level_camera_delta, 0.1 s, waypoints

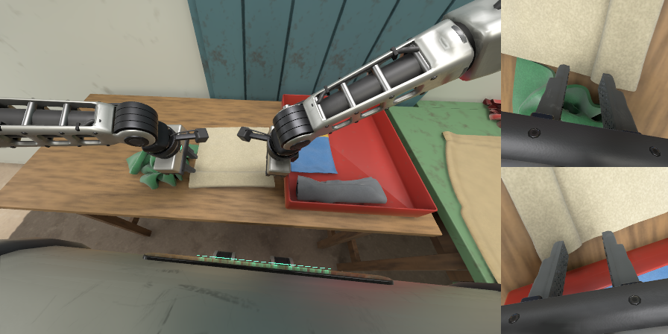R 56 406 265, -9 96 27, 7 -27 96, 37. L -171 407 269, 12 96 26, -5 26 -96, 32. Base. Head 5 58. Camera 1269, 0 85 53, 100 0 0

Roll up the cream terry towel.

R501500500500500500496 L500500500500500500500 B500500500 E497500
